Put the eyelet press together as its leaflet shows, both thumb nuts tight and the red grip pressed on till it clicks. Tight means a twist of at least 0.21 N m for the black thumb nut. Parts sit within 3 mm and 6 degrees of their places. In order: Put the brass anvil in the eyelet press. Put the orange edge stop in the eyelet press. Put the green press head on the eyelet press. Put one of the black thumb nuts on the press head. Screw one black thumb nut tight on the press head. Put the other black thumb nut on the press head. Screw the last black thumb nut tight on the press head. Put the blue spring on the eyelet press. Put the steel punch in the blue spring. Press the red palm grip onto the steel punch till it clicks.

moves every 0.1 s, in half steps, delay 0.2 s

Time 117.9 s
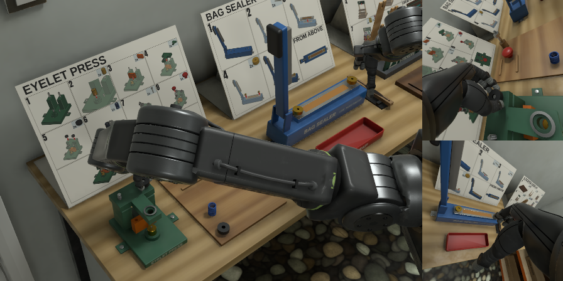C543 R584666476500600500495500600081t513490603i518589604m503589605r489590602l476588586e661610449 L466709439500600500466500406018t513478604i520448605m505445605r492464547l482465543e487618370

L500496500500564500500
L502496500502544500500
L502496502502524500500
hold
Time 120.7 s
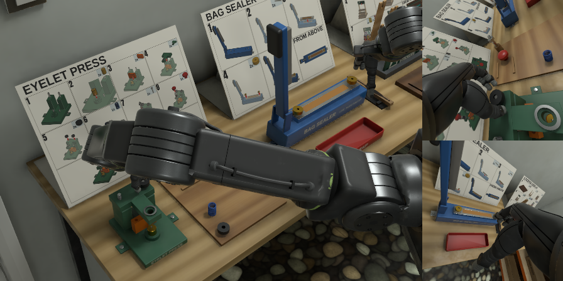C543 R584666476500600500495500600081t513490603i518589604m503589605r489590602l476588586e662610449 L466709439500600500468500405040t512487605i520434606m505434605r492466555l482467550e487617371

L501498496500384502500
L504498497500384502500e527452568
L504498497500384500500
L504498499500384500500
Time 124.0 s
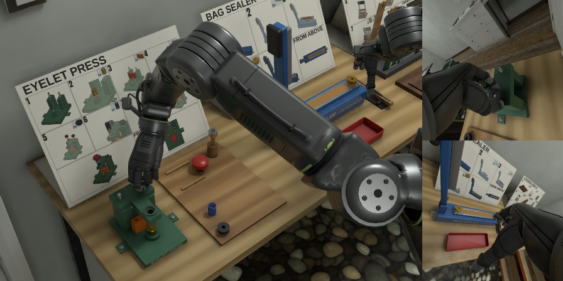C543 R584666476500600500495500600081t513490603i518589604m503589605r489590602l476588586e661610449 L465709439500600499530501595018t513477604i520446606m506445605r492466553l482467548e500614413

L504498497502502500500r500500498l500500498
L504498497502512500500e507494505
L504498497500526500500t503468485r500500498l500500498
L504498497500546500500
L502496498500562500500
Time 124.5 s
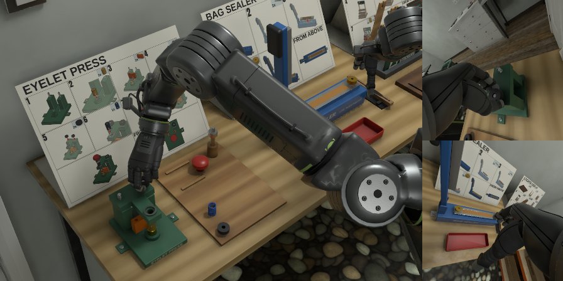C543 R584666476500600500495500600081t513490603i518589604m503589605r489590602l476588586e661610449 L465709439500600500534500594018t514477604i519446606m504446605r492466550l483467546e500613413

L502498498500572500500r499499498l500499499e495478470
L502498498500576500500
L502498498500576500500e484484456
L504498497500578500500t501468485r500499499l500499499e483486452
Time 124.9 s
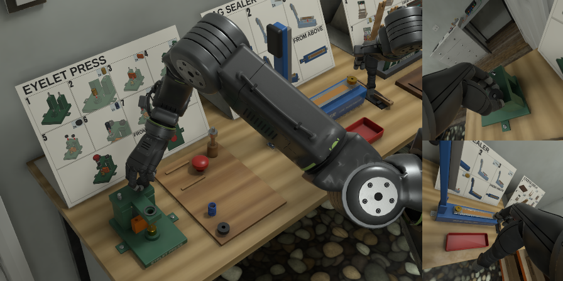C543 R584666476500600500495500600081t513490603i518589604m503589605r489590602l476588586e661610449 L465709439500600500564500577017t514477604i519447606m504446605r492466548l482466544e501609411

L504498497500578500500
L504498497502578500500
L504498497500576500500
L502498498500576500500
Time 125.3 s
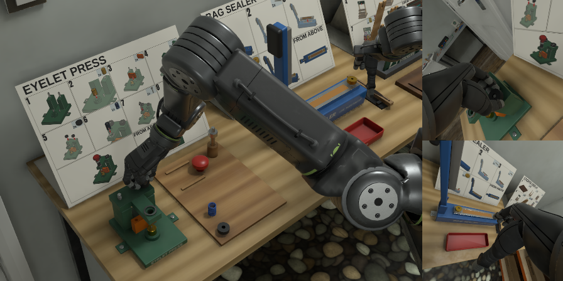C543 R584666476500600500495500600081t513490603i518589604m503589605r489590602l476588586e661610449 L465709439500600500591500541017t514477604i519447606m504446605r492465547l482465543e499606404

L502496498500578500500e498484466
L502498498500578500500
L502498498500578500500
L502498498500576500500
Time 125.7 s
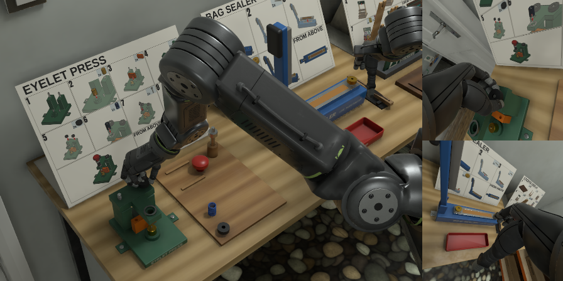C543 R584666476500600500495500600081t513490603i518589604m503589605r489590602l476588586e661610449 L465709439500600500600500497017t513477604i519447605m504446605r492465547l482465543e498603397

L501496496500576500500t501467485r500499500
L502496498502578500500e486504446
L502496498502578500500
L501496496500576500500
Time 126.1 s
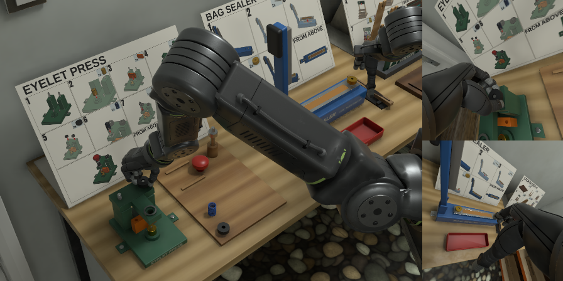C543 R584666476500600500495500600081t513490603i518589604m503589605r489590602l476588586e661610449 L465709439500600500589500453017t513477604i519447605m504446605r492464547l482465543e496602389

L501496496500564500500
L502496498500550500500
L500496498500530502500
hold
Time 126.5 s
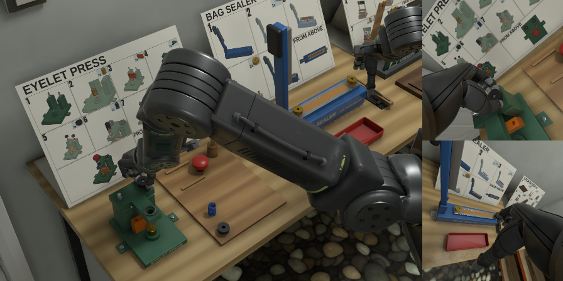C543 R584666476500600500495500600081t513490603i518589604m503589605r489590602l476588586e661610449 L466709439501600500562499421017t512477604i519447605m504446605r492464547l482465543e494604380

hold
L500496498500502500500
hold
hold
hold
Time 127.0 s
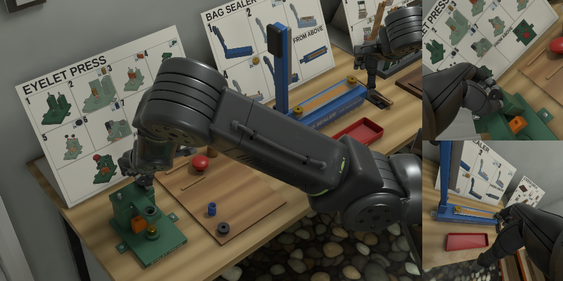C543 R584666476500600500495500600081t513490603i518589604m503589605r489590602l476588586e661610449 L466709439500600500554500416017t512477604i519448605m504446605r492464547l482465543e493605377

L500496498500510500500
L500496500500520500500
L500496498500536500500
L500496498502548500500
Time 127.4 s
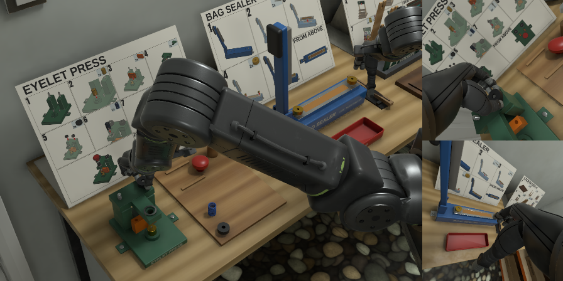C543 R584666476500600500495500600081t513490603i518589604m503589605r489590602l476588586e661610449 L466709439500600499551499414017t512477604i519448605m504446605r492464547l482465543e493605377

L502496498502556500500
L502498498500558500500t501467485
L500498498500558500500
L500496498500558500500
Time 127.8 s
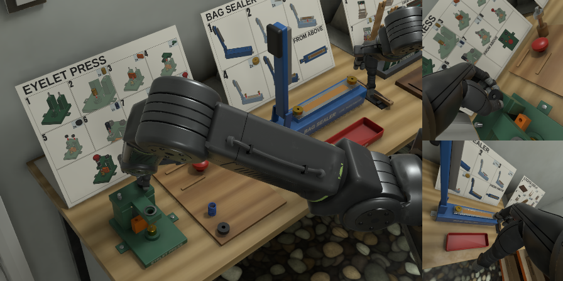C543 R584666476500600500495500600081t513490603i518589604m503589605r489590602l476588586e661610449 L466709439501600500526500403017t512477604i519448605m504446605r492464547l482465543e491608372

L500496498500550500500
L500496498500540502500
L500496500500524502500
hold
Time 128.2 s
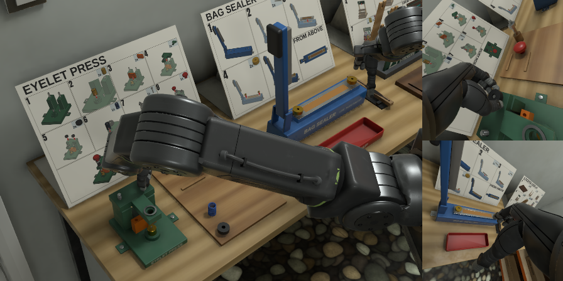C543 R584666476500600500495500600081t513490603i518589604m503589605r489590602l476588586e661610449 L466709439501600499495499400017t512477604i519448605m504446605r492464547l482465543e489613370

hold
hold
L500496500502508500500
L500496498502518500500
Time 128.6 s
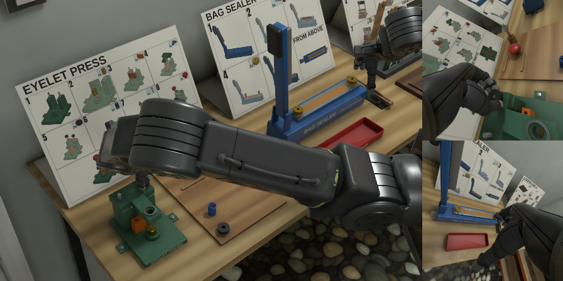C543 R584666476500600500495500600081t513490603i518589604m503589605r489590602l476588586e661610449 L466709439500600499487499401017t512477604i519448605m504446605r492464547l482465543e488614370

L500496498500532500500
L500496500500544500500
L500498500500550500500
L500498500500552500500e485540509
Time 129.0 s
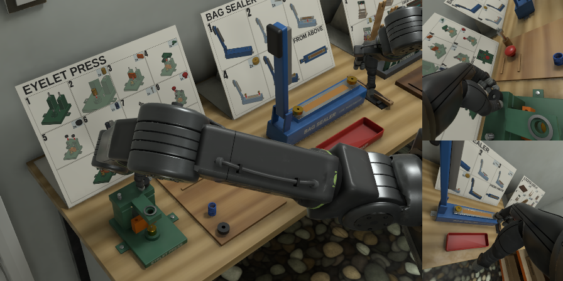C543 R584666476500600500495500600081t513490603i518589604m503589605r489590602l476588586e661610449 L466709439500600500475500403017t512477604i519448605m504446605r492464547l482465543e488616369

L500498500500554500500
L500498500500554500500
L500498500500554500500
L500498500500552500500
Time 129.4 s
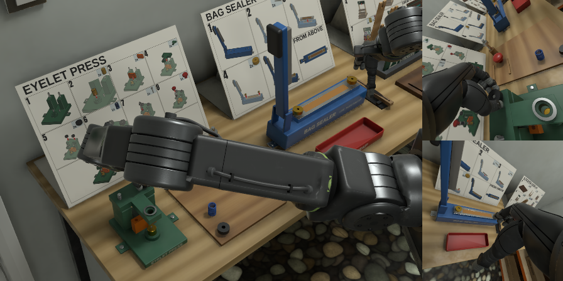C543 R584666476500600500495500600081t513490603i518589604m503589605r489590602l476588586e661610449 L466709439500600500447500415017t512477604i519448605m504446605r492464547l482465543e486621371

L500498502500544500500
L500498502502534500500
L500498502502522500500
hold
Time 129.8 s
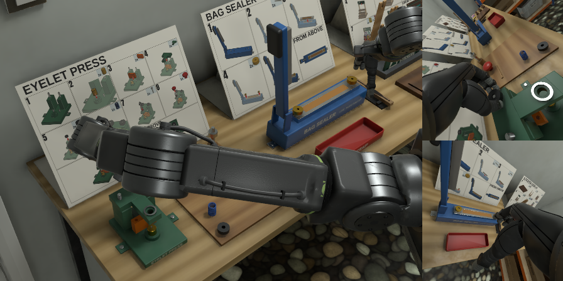C543 R584666476500600500495500600081t513490603i518589604m503589605r489590602l476588586e661610449 L466709438500600499425500434017t512477604i519448605m504446605r492464547l482465543e484627373

hold
hold
hold
Lt500483495i499508498m500508497
Lt500501500i500501500m500501500
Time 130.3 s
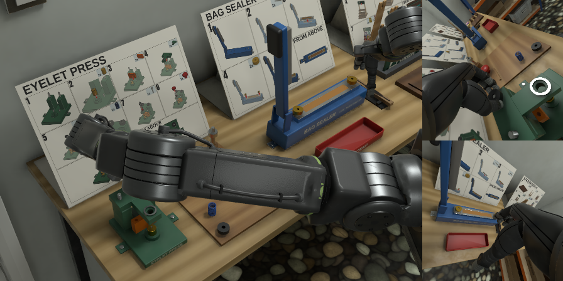C543 R584666476500600500495500600081t513490603i518589604m503589605r489590602l476588586e661610449 L466709438500600500421500439017t512477604i519448605m504446605r492464547l482465543e483630374

Li500499500m500499500
Lt500501500i500499500m500498500
L502498500t499501500i499498500m500498500
Lt499501500i499497500m500497500
Lt499507499i500490499m500492500r500500501l500500502
Lt499509499i500488499m500491500r500502505l500501503
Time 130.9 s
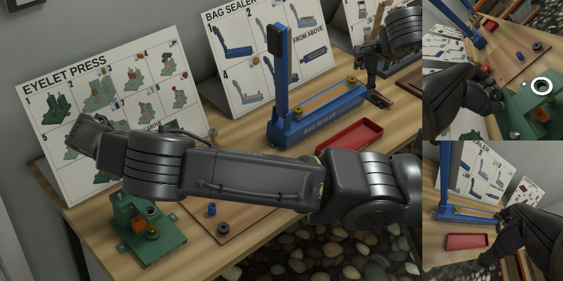C543 R584666476500600500495500600081t513490603i518589604m503589605r489590602l476588586e661610449 L466709439500600500421500439023t513480605i520445606m504444605r492464547l482465543e483630374

Lt500507500i501491500m501493500r500501504l500502505
Lt500502500i500497500
Lr500502503l500500502
Li500501500r500502503l500500501
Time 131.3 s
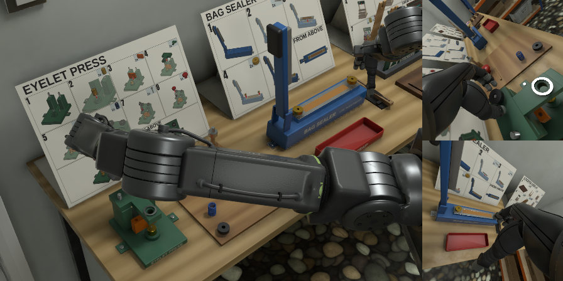C543 R584666476500600500495500600081t513490603i518589604m503589605r489590602l476588586e661610449 L466709439500600500421500439040t512488604i519434605m505435606r492465551l482466546e483630374

L502498498500490500500l500500501
L502498498500472500500r500499502l501500502
L504498497500446502500
L504496497500418502500
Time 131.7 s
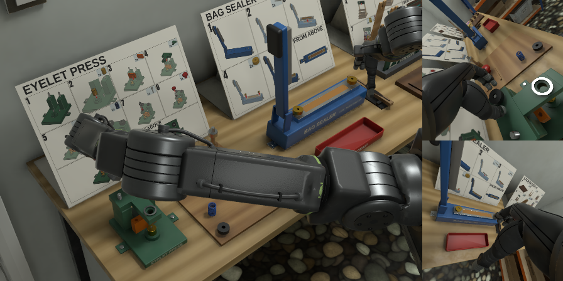C543 R584666476500600500495500600081t513490603i518589604m503589605r489590602l476588586e661610449 L466709439501600500422500438040t512487604i520435605m505434606r492467554l482467548e483630374

L502496498500400500500
L500496498500388500500
L499498496500386500500
L499498496500384500500
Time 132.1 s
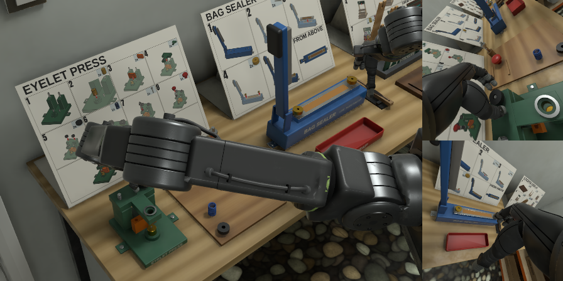C543 R584666476500600500495500600081t513490603i518589604m503589605r489590602l476588586e661610449 L466709439500600500452500412040t512487604i520435605m505434606r492466555l482467550e486621371

L501496496500384500500
L502496498500386502500
L504496497500386502500
L504498497500386502500e530460584
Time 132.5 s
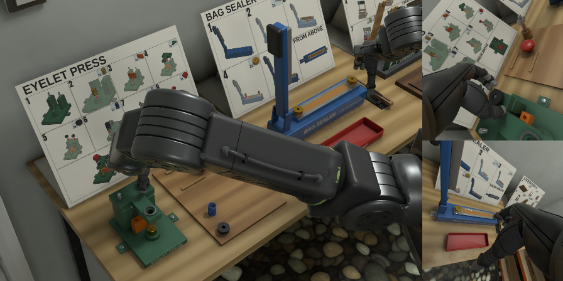C543 R584666476500600500495500600081t513490603i518589604m503589605r489590602l476588586e661610449 L465709439501600500518500402040t512487604i520435605m505434606r492466555l483467550e490610371

L502500498500386500500
L502500498498386500500
L502500498498386500500
L504500497498386502500e508514568
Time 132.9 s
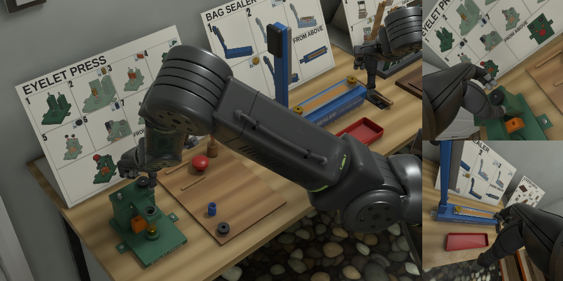C543 R584666476500600500495500600081t513490603i518589604m503589605r489590602l476588586e661610449 L465708439501600501576500435040t512487604i520435605m505434606r492466555l483467550e495602383

L506500499498396500500
L506500497500414500500
L506500497500440498500
L504500499500466500500
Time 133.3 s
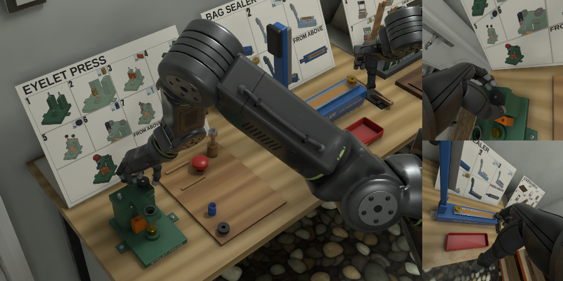C543 R584666476500600500495500600081t513490603i518589604m503589605r489590602l476588586e661610449 L465708439500600500600500495040t512487604i520435605m505434606r492466555l483467550e498603395

L504498499
hold
Lt500495500i500505500m500506500
hold
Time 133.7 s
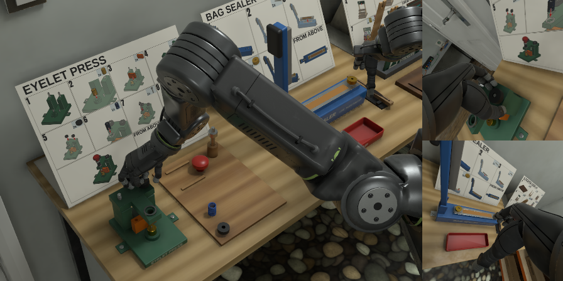C543 R584666476500600500495500600081t513490603i518589604m503589605r489590602l476588586e661610449 L465709439500600500598500522040t512487604i520435605m505434606r492466555l483467550e497605398

Li500505500m500506500
Lt500496500i500505500m500506500
Li500505500m500506500
Lt500496500i500505500m500506500
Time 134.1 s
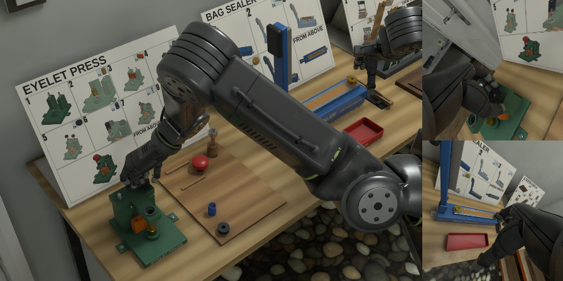C543 R584666476500600500495500600081t513490603i518589604m503589605r489590602l476588586e661610449 L465709439500600500598500522031t512483604i520439605m505440606r492466555l483467550e497605398

Lt500496500i500506500m500501499
Lt500496500i500501500m500500499
Lt501500500i500502499m500503499
Lt501488497i499508497m500510497r500500499l500500499
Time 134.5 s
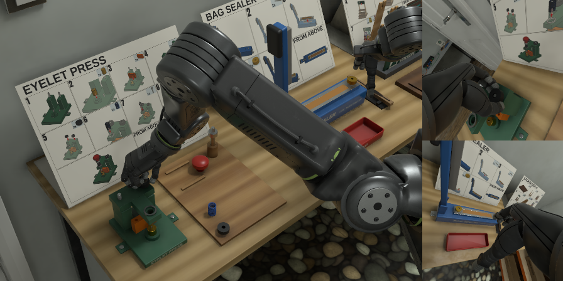C543 R584666476500600500495500600081t513490603i518589604m503589605r489590602l476588586e661610449 L465709439500600500598500522023t512479604i520444606m505443606r492466555l483467550e497605398

Lt503477492i498515495m499516494r500500497l500500498
Lt504469486i497519493m499519491
Lm499517492l500500498
Lt504469487r500500498l500500498
Lr500500498
Lr500500498l500500498
hold
Lr500500498l500499498
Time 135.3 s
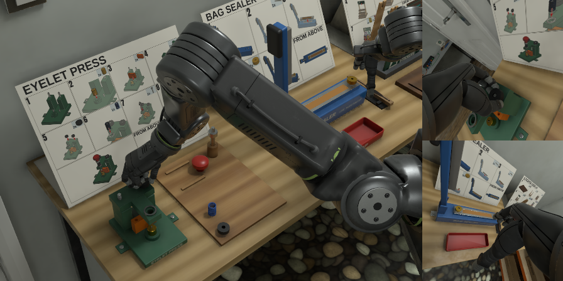C543 R584666476500600500495500600081t513490603i518589604m503589605r489590602l476588586e661610449 L465709439500600500598500522019t513477604i520445605m505445605r492466551l482467546e497605398

L502498500500502500500
L502496500500508500500
L502496500500514500500t503470486r500499498l500499498
L502496500500524500500
L504496499500534500500
L504496499500540500500e501490486
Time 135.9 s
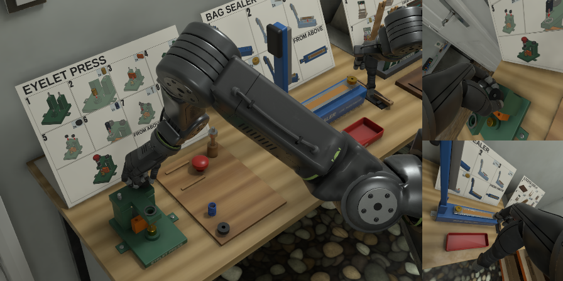C543 R584666476500600500495500600081t513490603i518589604m503589605r489590602l476588586e661610449 L465709439500600500598500518019t513477604i520445605m505445605r492466549l482465544e497605398

L504496499500542500500r499499499
L504496499500542500500
L504496499502542500500
L502496500502544500500
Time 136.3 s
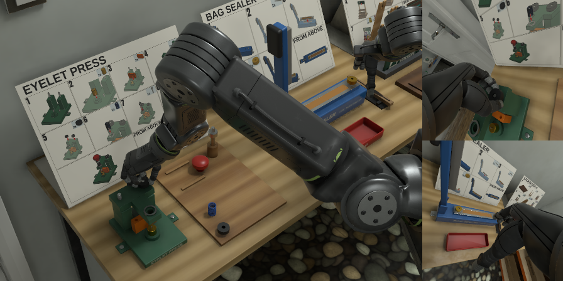C543 R584666476500600500495500600081t513490603i518589604m503589605r489590602l476588586e661610449 L465709439500600499600500497018t512477604i520445605m505445605r492465547l482465543e497603395

L502496500500544500500e496496478
L502496500500542500500
L504496499500542500500
L504496499500542500500
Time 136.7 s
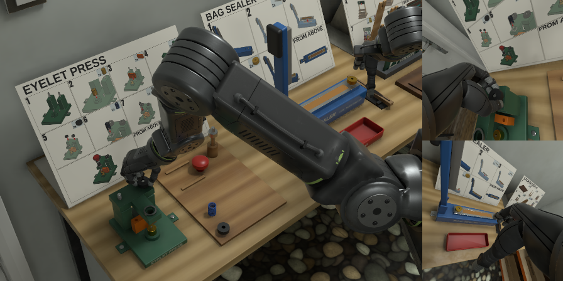C543 R584666476500600500495500600081t513490603i518589604m503589605r489590602l476588586e661610449 L465709439500600500596500472018t513477604i520446605m504445605r491465547l482465543e496603390

L504496499500542500500
L504494497500536500500
L504494497500528500500
Lt499470486m500516493r500499500
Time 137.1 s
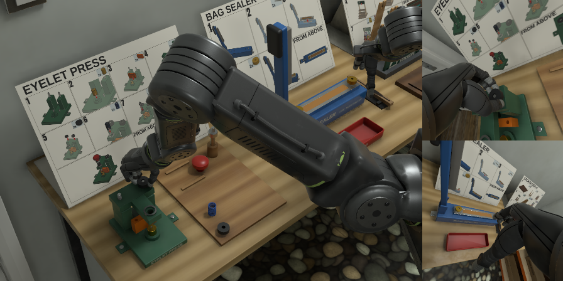C543 R584666476500600500495500600081t513490603i518589604m503589605r489590602l476588586e661610449 L465709439500600500587500450018t515477604i519446605m505446605r491465547l482465543e495603386

L504496499500508500500
hold
Lt497470486
hold
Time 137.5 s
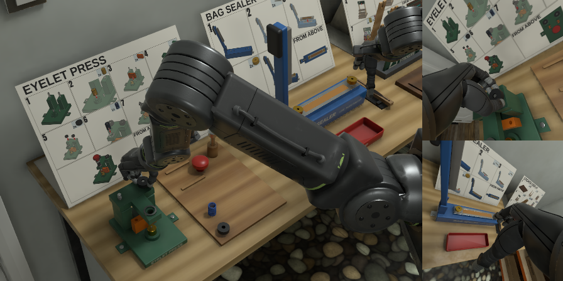C543 R584666476500600500495500600081t513490603i518589604m503589605r489590602l476588586e662610449 L465709439500600499580499440018t516477604i519446605m505446605r491464547l482465543e495603383

hold
L504496499502510500500
L504496499502522500500
L502496500502536500500t497470486i499516494
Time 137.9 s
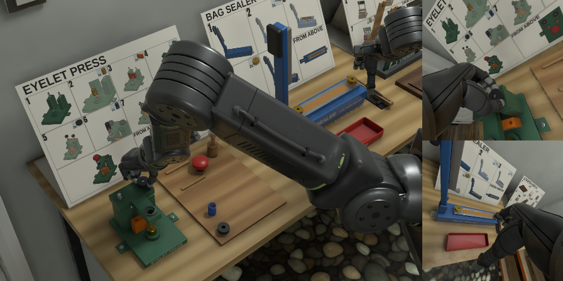C543 R584666476500600500495500600081t513490603i518589604m503589605r489590602l476588586e662610449 L465709439500600499579499439018t515477604i519446605m505446605r491464547l482465543e495603383

L502496498500546500500
L502496498500546500500
L502496498500538500500
L502496500500524500500t496469486i497513495
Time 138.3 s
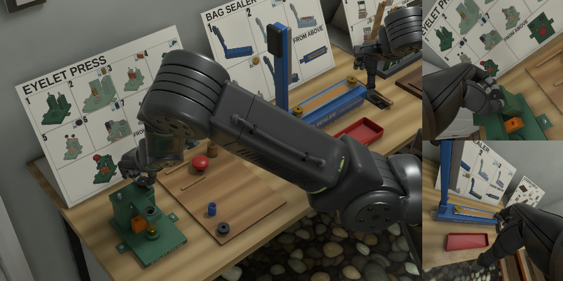C543 R584666476500600500495500600081t513490603i518589604m503589605r489590602l476588586e662610449 L465709439500600500568500427017t515477604i521448605m505446605r491464547l482465543e494604379

hold
hold
hold
L502496498500512500500
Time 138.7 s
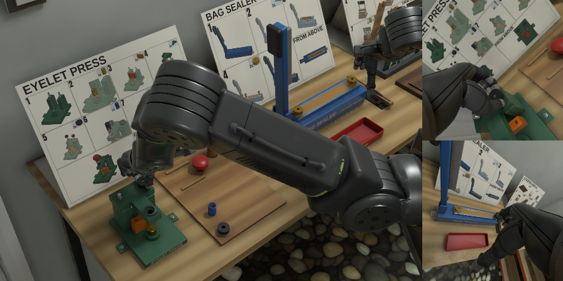C543 R584666476500600500495500600081t513490603i518589604m503589605r489590602l476588586e662610449 L465709439500600500555500416017t515477604i521448605m505446605r491464547l482465543e493605376

L504496497500522500500t494469486
L504496497500538500500
L504496497500548500500
L504496497500548500500
